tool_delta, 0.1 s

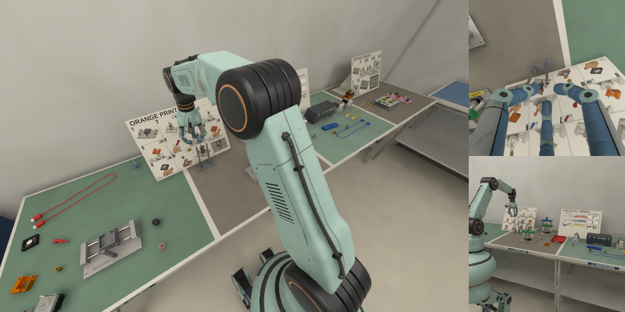R -172 450 504, -1 100 1, -97 -1 25, 27, tips 0 -22 147, 18 11 146, -18 11 147. Base. Head -31 48. Camera 652, 0 74 67, 100 0 0

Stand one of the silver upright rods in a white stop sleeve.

R501501511500501498501t500499500i500500500m499500500 B500500500
